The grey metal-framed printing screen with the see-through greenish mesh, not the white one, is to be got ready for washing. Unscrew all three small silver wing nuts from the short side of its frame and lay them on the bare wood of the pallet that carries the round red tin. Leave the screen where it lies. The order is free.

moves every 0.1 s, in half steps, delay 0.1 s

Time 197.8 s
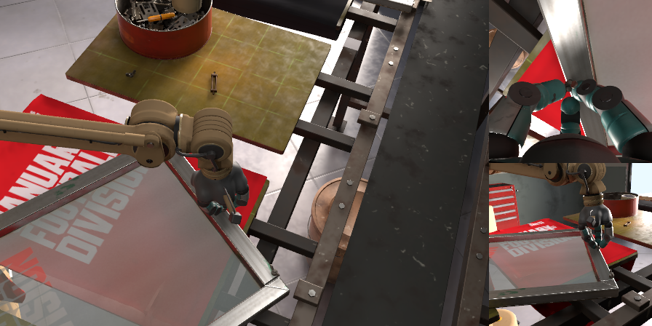C554 R500736397510599500402510517010t500482618i513507619m487507617e386671398

R499498501507566498500t500490501i512507499m490506502
R500500500511598500500t500488501i513508501m487507502
R499498499511610500500t500490501i511506502
R500498500511610500500t500494501i507504502m492504501
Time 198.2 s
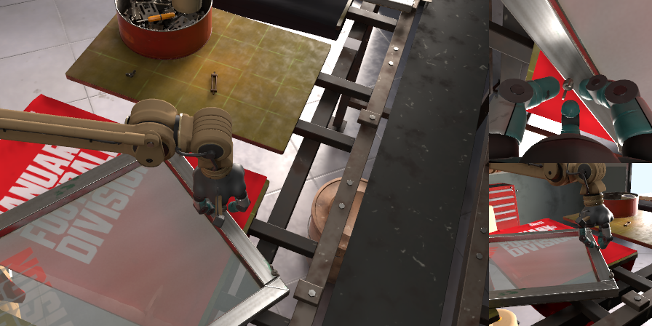C554 R500736398511599500417509556028t500474618i521512617m480512618e386671398

R499498501511608500500t500497501
R500500500513608501500
R500500500513610501500i501501501
R499500499511610500500
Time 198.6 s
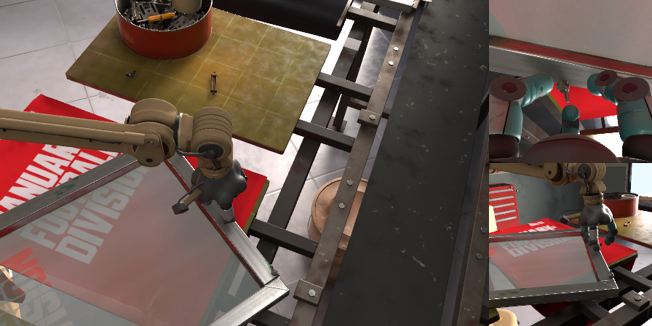C554 R500736398511599500493500600043t500468620i528516619m472516619e386671398

R499498499511608500500
R500498500511608500500
R500500500513610501500
R499500501513610501500
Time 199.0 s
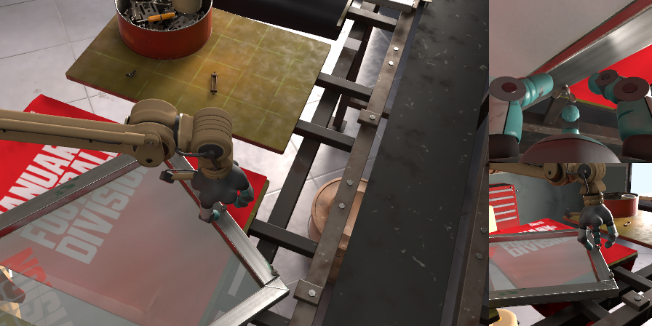C554 R500736398511599500567493574044t500468620i528516620m472516619e386671398

R499498499511608500500
R499498499511608500500
R500500500511608500500
R500500500511610500500
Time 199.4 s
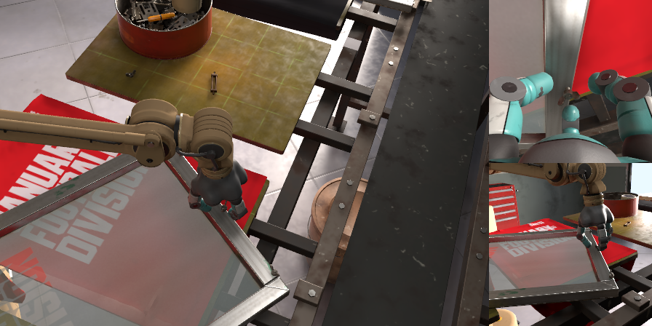C554 R500736398511599500599489503044t500468620i528516620m472516619e386671398

R500498500511610500500
R499498499511608500500
R499498499511608500500
R500500500511608500500
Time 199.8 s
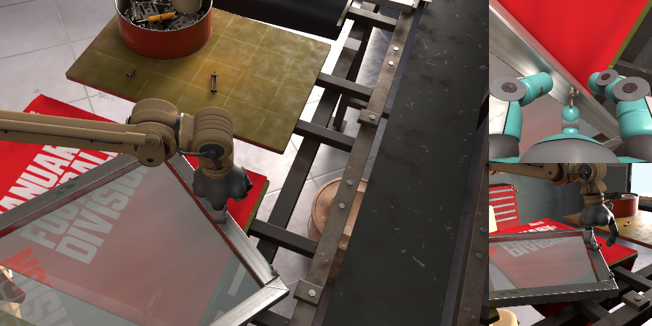C554 R500736398510599500571492430044t500468620i528516620m472516619e386672398

R499500501513610498500
R499500501513610498500
R499498499511608500500
R500498500511608500500
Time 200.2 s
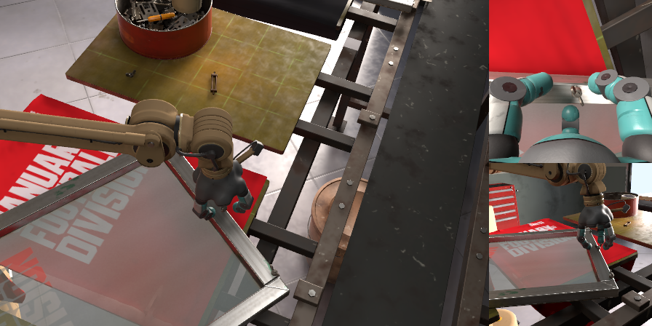C554 R500736398511599500509499400044t500468620i528516620m472516619e386671398

R500498500511608500500
R499498501508586500500
R499500499506544500500
R500500500
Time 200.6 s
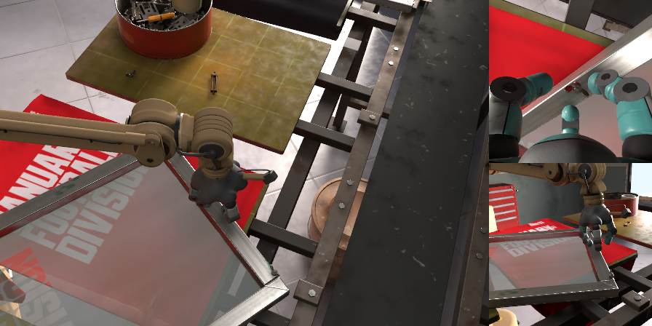C554 R500736398510599500437507423044t500468620i528516620m472516619e386671398

hold
hold
hold
R499500499500504500500t500502500i498499500m501500501
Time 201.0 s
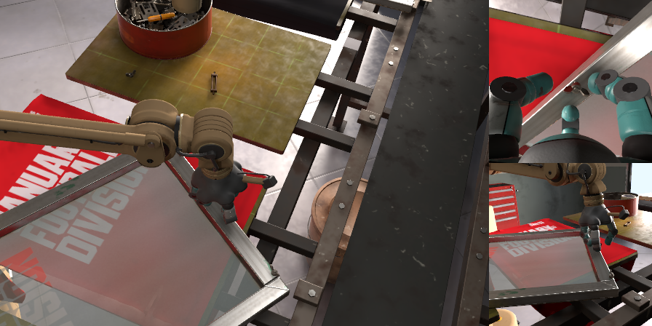C554 R500736398511599500436507424044t500468620i528516620m472516619e386671398

R500500497500508500500t500505500i495497500m504498501
R500498497500508500500t500509500i493496500m507496500
R500498497500508500500t500511500i490494500m509495500
R500500497500510500500t500509500i490494503m511494503
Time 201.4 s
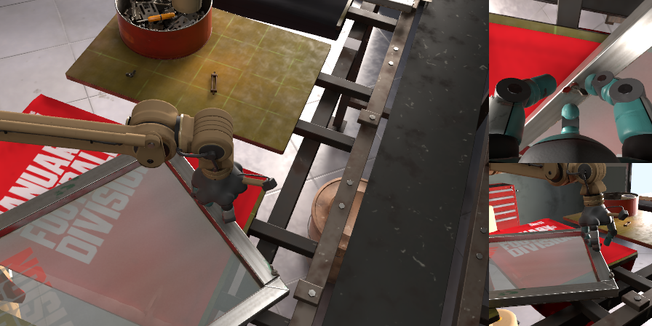C554 R500736397511599500431507428031t500475620i523513620m477513620e386672398

R501500496500510500500i494497500m505497500
R500500497503508500500t500502499i499500497m506496501
R500500497503508500500t500503498i494496496m506496497
R500498497500510500500t500506496i491495495m508495495
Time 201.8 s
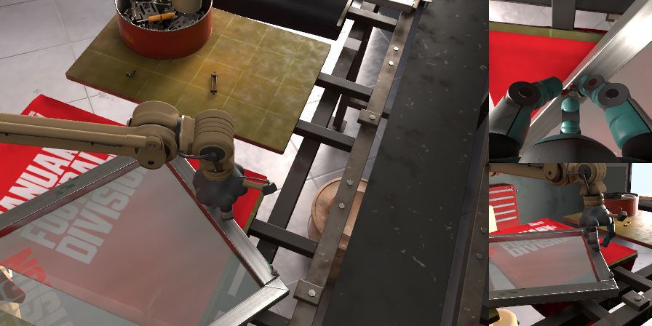C554 R501737397511599500427508433021t500479620i519511621m483510622e386673398

Rt500509495i487492494m511493491
R494498503499490499500t500509495m510494492
R492498506497468500500t500505497i493496496m506496495
R492498506493434502500t500503498i497498498m505497496
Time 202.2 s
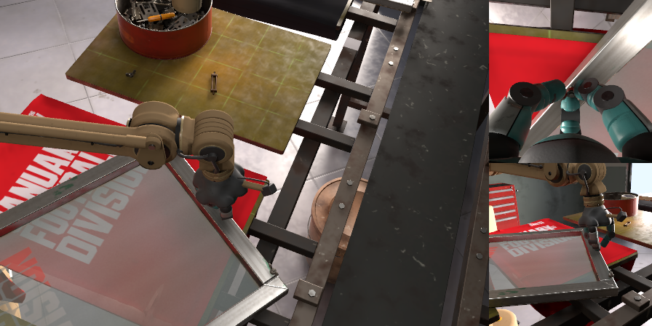C554 R500737397511599500429508430011t500483618i513508620m487507619e386672398

R497498503490406502500m505496496
R499498501489394500500t500504498i496498498m507495495
R499498499489390500500i495497497m508494494
R499498499489390500500t500505497i494497496m509494492
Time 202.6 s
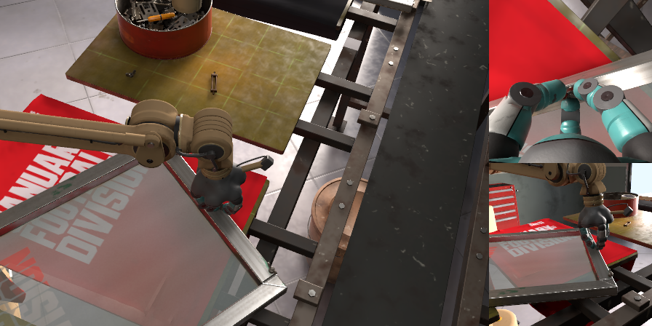C554 R500737397510599499499500400011t500483618i513508620m487508620e386671398

R500498500489390500500m509493492
R500498500489390500500i495497497m509493493
R500498500489390500500m508493493
R500500500489390500500t499504498i496498498m508493494
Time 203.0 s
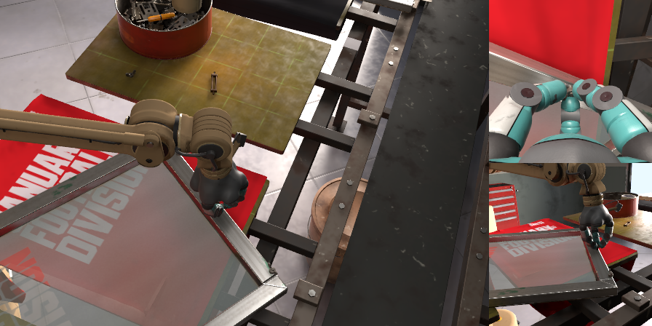C554 R499737397510599499564493423009t500484617i512507619m488507619e386670398

R500500500489390500500t499504497m508493493
R500500500489390500500t499504498m507494494
R503502500489390500500t499504498i498499499m503495497
R503502500489390500500t499504498i498499499m504495497
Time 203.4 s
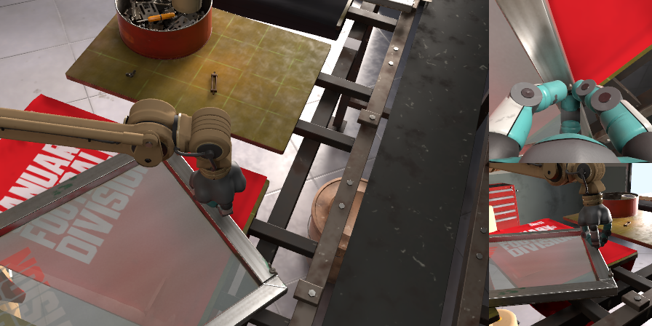C554 R499736397511599499599489504005t500485617i511507619m491505617e386669398

R501502501489390500500i493496495
R501502501489390500500i492496495m505497498
R503502503489390500500
R503502503489390500500
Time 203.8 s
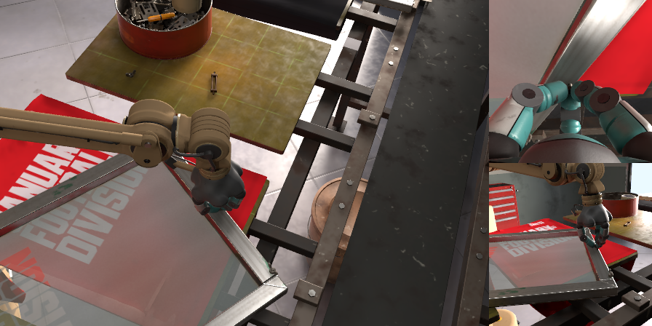C554 R499736397511599500566493575003t500485617i510506619m492505618e385669398

R503502503487390502500i494497496
R501502501487390502500
R503502503489390500500i495497497m503498498
R501504501489390500500t500502499
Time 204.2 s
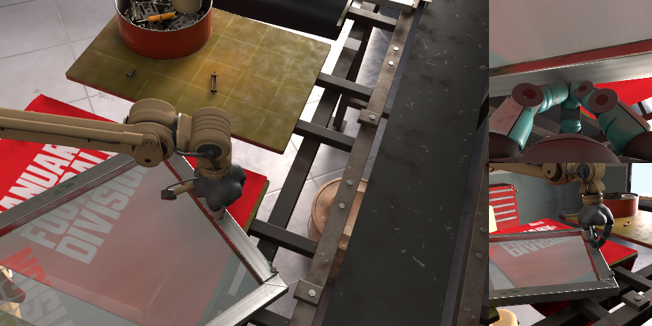C554 R500736397511599500491501600002t500486617i509505619m492505618e386669398

R501504501487390502500
R500504503487390502500
R500504503489390500500t500501499i496498497m502499498
R500504503489390500500
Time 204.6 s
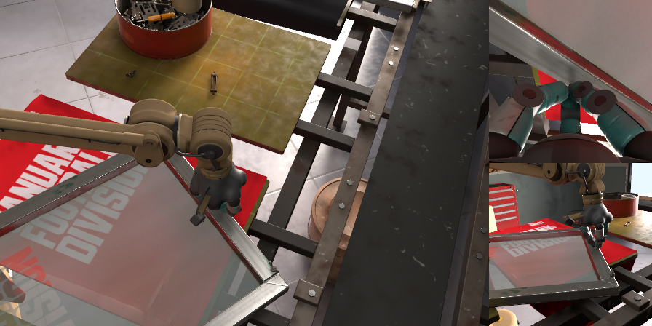C554 R500736397511599500422508562002t500486617i509505619m492505618e386669398

R500506503489398500500i497498498
R500506503492434500500
Ri496498497m503498498
R499506501499496501500t500502499i495497497
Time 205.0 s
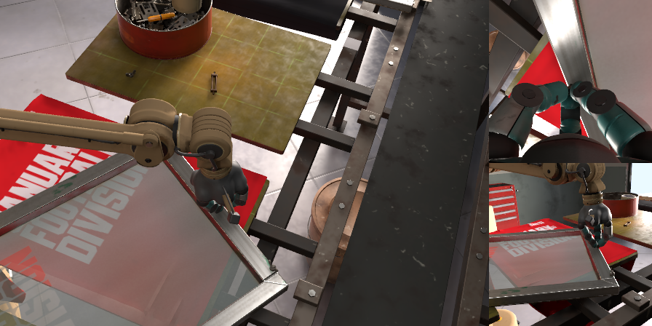C554 R500735397511599500402511518003t500486617i510506619m491505618e386670398

hold
hold
hold
R501508501499500499500t500497501i501501499m498501500
Rt500488502i511507501m488507502
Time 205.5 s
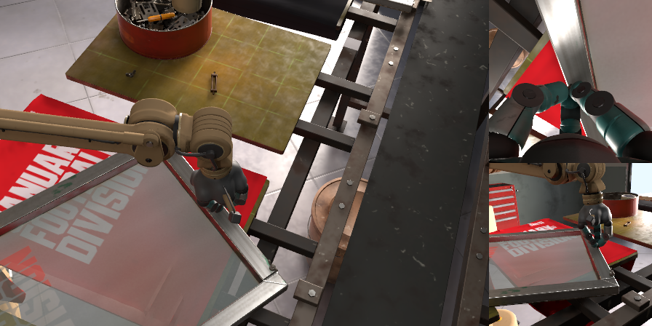C554 R500735397510599500402510517002t500486617i509505620m491505619e386670398

Rt500486502i518510500m485509500
R501510501t500483502i519511500m480512502
R501506501500508500500m481511501
R499500501504546499500t500494501i508505500m489506501
